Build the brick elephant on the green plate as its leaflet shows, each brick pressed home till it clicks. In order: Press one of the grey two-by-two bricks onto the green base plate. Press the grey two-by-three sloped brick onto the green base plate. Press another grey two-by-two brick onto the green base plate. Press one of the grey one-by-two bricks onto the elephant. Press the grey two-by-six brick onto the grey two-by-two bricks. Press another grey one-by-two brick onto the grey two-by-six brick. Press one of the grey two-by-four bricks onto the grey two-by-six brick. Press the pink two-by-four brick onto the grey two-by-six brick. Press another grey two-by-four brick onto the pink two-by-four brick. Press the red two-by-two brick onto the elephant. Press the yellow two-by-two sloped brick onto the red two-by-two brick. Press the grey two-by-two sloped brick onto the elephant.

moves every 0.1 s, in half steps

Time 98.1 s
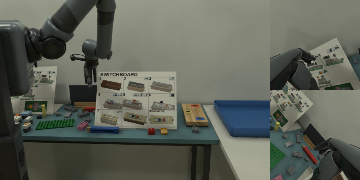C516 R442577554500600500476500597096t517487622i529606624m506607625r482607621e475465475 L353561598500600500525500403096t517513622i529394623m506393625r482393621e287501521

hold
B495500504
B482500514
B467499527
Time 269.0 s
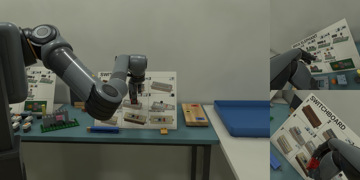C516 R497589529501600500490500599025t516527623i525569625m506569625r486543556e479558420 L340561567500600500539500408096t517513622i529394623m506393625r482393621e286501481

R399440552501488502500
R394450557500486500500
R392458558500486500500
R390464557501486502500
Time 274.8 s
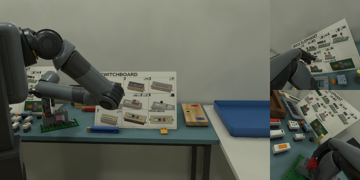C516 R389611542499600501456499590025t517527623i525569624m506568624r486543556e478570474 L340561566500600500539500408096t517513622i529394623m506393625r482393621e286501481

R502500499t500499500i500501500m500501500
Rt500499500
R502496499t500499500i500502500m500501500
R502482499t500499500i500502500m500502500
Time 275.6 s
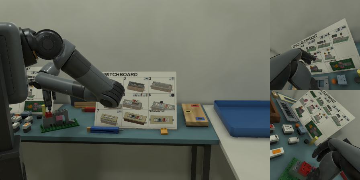C516 R392600545499600500461500592042t517518624i526576625m506576625r487542559e479568477 L340561566500600500539500408096t517513622i529394623m506393625r482393621e286501481

R568486523499524498500t500499500i500501500m500501500r500499505
R592506504499530498500t500497500i500502500m500503500r500499505
R606514484500536500500
R611518470502540499500
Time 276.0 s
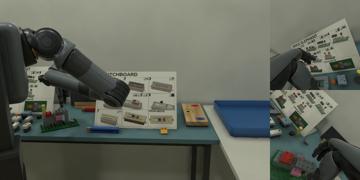C516 R410599546499600499483501598046t517515624i526578625m506578625r487541566e485565466 L340561567500600500539500408096t517513622i529394623m506393625r482393621e286501481

R610520464502544499500
R607520463499546498500r500500501e512478401
R605522464499546498500
R603522465501548497500
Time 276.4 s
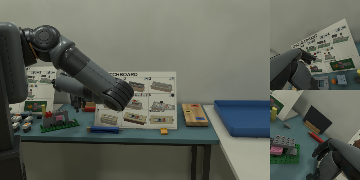C516 R434603538499600500516501599047t517515624i526578625m506579625r487541567e487560444 L340561567500600500539500408096t517513622i529394623m506393625r482393621e286501481

R602520463499550498500
R602520463499550498500
R602520463499550498500e479492437
R603520465499550498500e477494447
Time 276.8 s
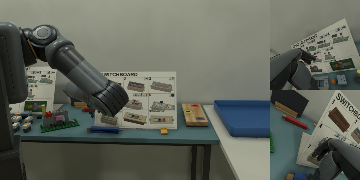C516 R457607531499600499551501586047t517515624i526578625m506579625r487541567e483558427 L340561566500600500539500408096t517513622i529394623m506393625r482393621e286501481

R603518465501550497500e474498455
R604516467501550497500e475502464
R604516467499550498500e476506474
R605514468499548498500e480508483
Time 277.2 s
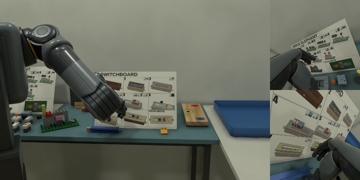C516 R480611523499600500579501561047t517515624i526578625m506579625r487541567e478558419 L340561567500600500539500408096t517513622i529394623m506393625r482393621e286501481

R608512469499546498500e484510490
R611508470499546498500e490512498
R611504475499544498500e497512508
R612496481499540498500e505510518
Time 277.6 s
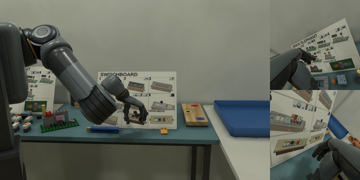C516 R501613517499600500594501534047t517515624i526578625m506579625r487541567e475560418 L340561567500600500539500408096t517513622i529394623m506393625r482393621e286501481

R613486487499536498500e514506527
R610478495499532498500e521504536
R605478502500528500500e526502543
R584500506502520499500e522502538
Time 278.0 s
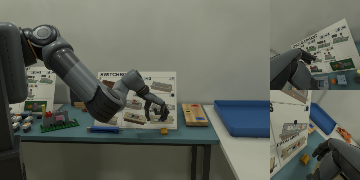C516 R528609515499600500600501506047t517515624i526578625m506579625r487541567e480561426 L340561567500600500539500408096t517513622i529394623m506393625r482393621e286501481

R562528506501510497500
R533538503
R510532502
R500518500
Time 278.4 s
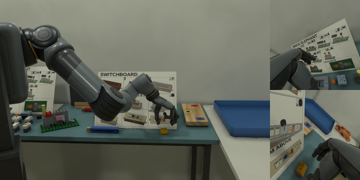C516 R537615516499600500600501501047t517515624i526578625m506579625r487541567e481562430 L340561567500600500539500408096t517513622i529394623m506393625r482393621e286501481

hold
hold
R498510510
R497518520
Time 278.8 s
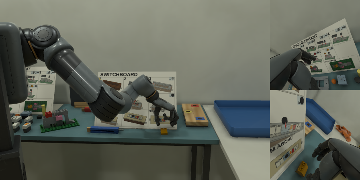C516 R537616516500600500600500501047t517515624i526578625m506579625r487541567e481563431 L340561567500600500539500408096t517513622i529394623m506393625r482393621e286501481

R498526521
R498532517
R497534508
R498530501
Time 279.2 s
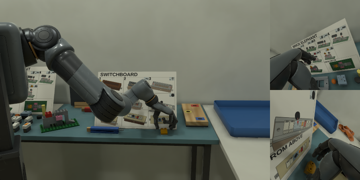C516 R536623520500600500600500501047t517515624i526578625m506579625r487541567e480566435 L340561567500600500539500408096t517513622i529394623m506393625r482393621e286501481

R499524498
R498514501
R500506500
hold
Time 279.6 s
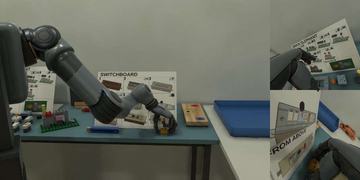C516 R536627520500600500600500501047t517515624i526578625m506579625r487541567e479567435 L340561567500600500539500408096t517513622i529394623m506393625r482393621e286501481

hold
hold
Rt500506500i499494500m500494500
Rt500512500i499489500m500489500
Rt500512500i499488500m500488500
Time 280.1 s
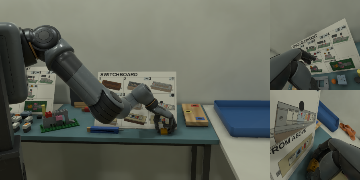C516 R536627520500600500600500501032t516522624i526570625m506571625r487541567e479567435 L340561567500600500539500408096t517513622i529394623m506393625r482393621e286501481

Rt500511500i499488500m500488500
Rt501500500i500498500m500499500
Rt502516496i499493498m500494497r500500498
Rt504532488i499486494m500487493r500500497
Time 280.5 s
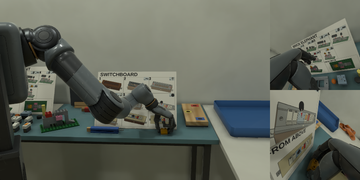C516 R536627520500600500600500501027t517524624i525567625m506568625r487541566e479567435 L340561567500600500539500408096t517513622i529394623m506393625r482393621e286501481

Rt505542481i498479492m500481491
Rt505540482r500500497
Rt505540482i498477492m500479491r500500497
Rr500500497
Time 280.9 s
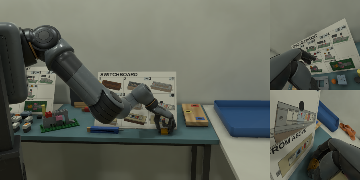C516 R536627520500600500600500501025t516526623i525567625m506568625r487541562e479567435 L340561567500600500539500408096t517513622i529394623m506393625r482393621e286501481

Rr500500497
R498488501
R498472501r500501497e509488495
R482458505500496500500
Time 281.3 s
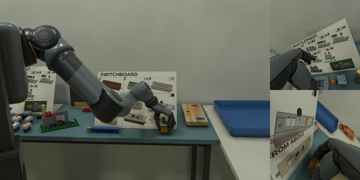C516 R536624520500600500600500501025t516526623i525567625m506568625r487541559e480566434 L340561567500600500539500408096t517513622i529394623m506393625r482393621e286501481

R451448510500490500500
R421450513498482501500r500501498
R400458520498472501500e497490477
R389470521500466500500e499488476
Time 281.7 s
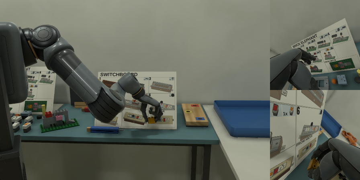C516 R517613524501600500598499518025t516526623i525567625m506568625r486542556e480564430 L340561567500600500539500408096t517513622i529394623m506393625r482393621e286501481

R388478522501462502500e498490479
R388484522499458503500e501490484
R388488519499456503500e503488487
R388490519501454502500e507486492
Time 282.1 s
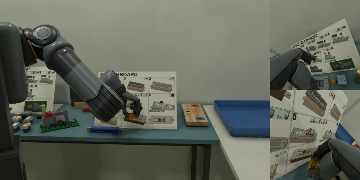C516 R493609529500600500588500548025t516526623i525567625m506568625r486543556e480561426 L340561567500600500539500408096t517513622i529394623m506393625r482393621e286501481

R390490518501452502500
R392492517499452503500
R394494516501450502500
R394496516501450502500e520486517
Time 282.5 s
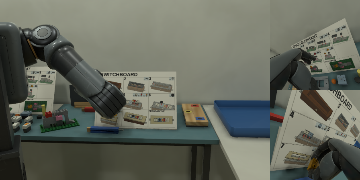C516 R469608532500600500564500577025t516526623i525567625m506568625r486543556e482559426 L340561567500600500539500408096t517513622i529394623m506393625r482393621e286501481

R394496516500450500500
R394496517499450503500
R394496517499450503500
R392496517501450502500e519500555
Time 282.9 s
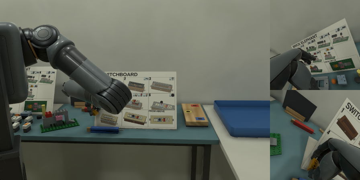C516 R446607536501600500532500595025t516526623i525567625m506568625r486543556e486558434 L340561567500600500539500408096t517513622i529394623m506393625r482393621e286501481

R392494517501450502500
R391492516499452503500
R391492516499452503500
R389488517501454502500
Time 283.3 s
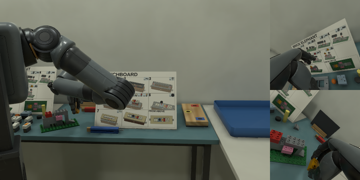C516 R422605539500600500496500600025t516526623i525567625m506568625r486543556e488560449 L340561567500600500539500408096t517513622i529394623m506393625r482393621e286501481

R387484516500456500500e490518593
R387478513498460501500e481518598
R391470511499464503500e470522594
R401476508501470502500e463522580
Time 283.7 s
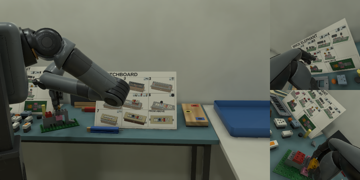C516 R401601541501600500470500595025t516526623i525567625m506568625r486543556e484565470 L340561567500600500539500408096t517513622i529394623m506393625r482393621e286501481

R420496505501476502500e463520559
R448514504499484503500
R476524501499492503500
R494520501
